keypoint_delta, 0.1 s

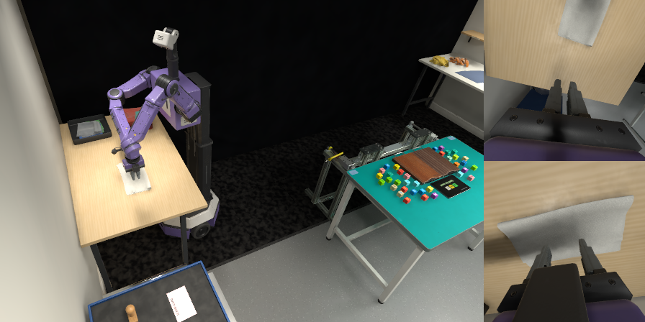R -544 1344 1448, 0 100 1, 43 1 -90, 56. L -452 1188 1208, -5 100 7, 85 0 53, 16. Base. Camera 2219, 5 65 76, 100 -8 0

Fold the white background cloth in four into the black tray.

R499530499500501500500500500 L500500500
